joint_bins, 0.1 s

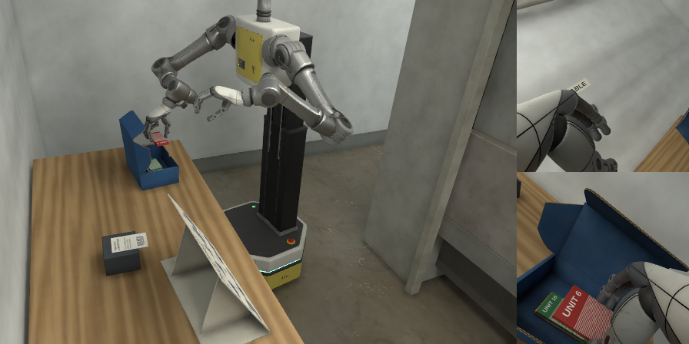R joints 49 34 -77 118 16 -93 94, 557 -44 162, 0 0 -100, 100 -7 0, 50, tips 13 16 134, 26 82 135, 7 82 135, -11 47 60. L joints -4 57 26 130 86 -49 -10, 543 399 440, 53 -37 -77, -63 44 -64, 34, tips 15 -26 134, 25 -76 136, 6 -76 135, -11 -76 131. Torso joints 841. Base. Camera 1156 1636 1009, -49 -71 -50, -84 54 5

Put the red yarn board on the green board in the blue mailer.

128 122 127 116 126 134 127 86 128 128 128 128 128 128 128 128 128 128 128 128 128 128 128 128 128 128 128 84 128 128 128 128 128 128 128 128 128 128 128 128 128 128 128 128
